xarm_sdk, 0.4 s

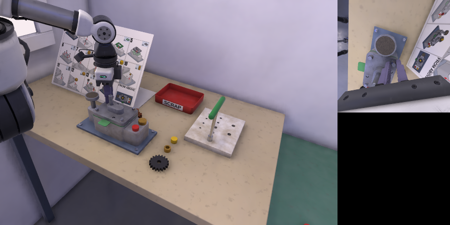R 622 117 99, 0 0 -100, 86 51 0, 16. Base. Camera 124 -336 517, 74 34 -58, 46 -88 7
arm.set_servo_cartesian([621.6, 117.2, 99.3, 179.9, 0.1, 120.5])
arm.set_gripper_position(125)
base.move(0.0, 0.0, 0.0)

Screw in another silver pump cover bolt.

arm.set_servo_cartesian([621.7, 117.2, 99.8, 180.0, 0.1, 120.4])
arm.set_gripper_position(63)
